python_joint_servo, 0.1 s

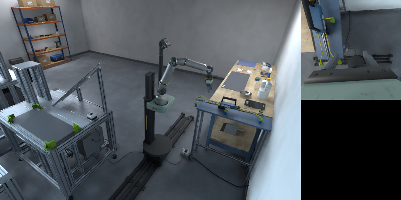R joints 1 13 14 89 -6 69 12, 554 89 307, 17 0 -98, 4 -100 0, 77. Torso joints 552. Base. Camera 926 -1626 1144, -47 73 -50, 84 54 0
arm.servo_j([0.018, 0.235, 0.247, 1.546, -0.098, 1.197, 0.202])
arm.gripper.move(0.077)
torso.move(0.552)
base.move(0.000, 0.000, 0.000)

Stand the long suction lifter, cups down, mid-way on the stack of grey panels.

arm.servo_j([-0.064, 0.312, 0.264, 1.477, -0.148, 1.160, 0.300])
